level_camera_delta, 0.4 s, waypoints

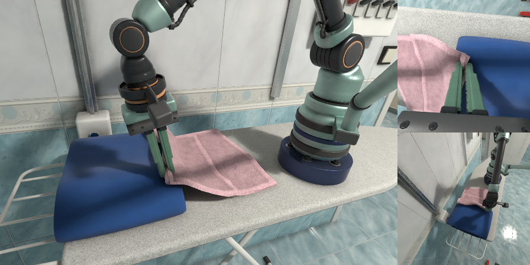R -48 268 353, 19 98 8, -92 20 -33, 5. Camera 1244, 2 47 88, 100 -5 0

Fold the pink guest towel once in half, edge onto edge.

R499502499501501500515
